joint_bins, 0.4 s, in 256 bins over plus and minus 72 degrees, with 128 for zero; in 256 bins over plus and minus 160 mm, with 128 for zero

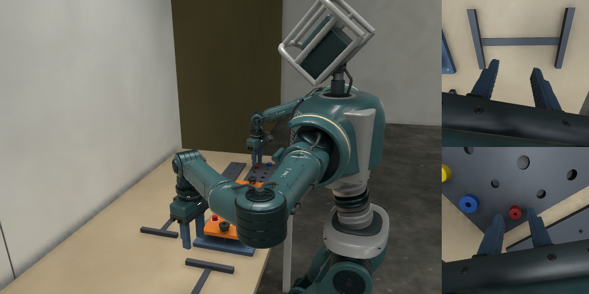R joints 76 72 -95 89 -93 72 -149, 439 -448 54, 0 2 -100, 24 97 2, 33. L joints 113 93 -114 131 -92 89 -148, 305 366 166, 0 -1 -100, 12 99 0, 47. Torso joints 430. Base. Camera -129 1049 699, 42 -84 -34, -90 -44 -4

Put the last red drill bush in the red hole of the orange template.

127 128 128 127 128 127 128 78 128 128 128 128 128 128 128 108 128 128 128 128
